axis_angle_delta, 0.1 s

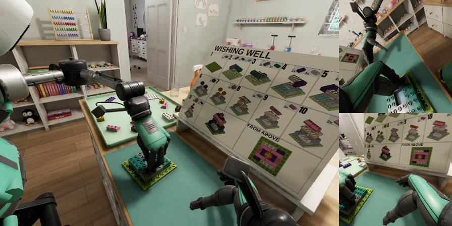R 462 -291 65, 0 70 -72, 100 0 0, 96, tips 15 -12 123, 21 106 124, 4 106 125, -13 107 122, -28 104 102. L 416 -123 46, 0 -1 -100, 2 100 -1, 0, tips 15 -43 123, 24 -50 125, 6 -49 125, -10 -43 56, -22 -42 51. Camera 222 -382 393, 63 62 -48, 72 -70 4

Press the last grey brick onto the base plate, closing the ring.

right position: 0.1 0.0 -0.1; rotation: 0.24 0.97 -0.11 0.1
left position: 0.0 0.0 -1.2; rotation: 0.61 0.79 -0.05 0.3; gripper: 0.0; thumb: 0.1 -1.2 -0.5; index: -0.2 0.6 -0.3; middle: 0.0 0.5 -0.2; ring: 0.0 0.0 0.0; little: 0.0 0.0 0.0
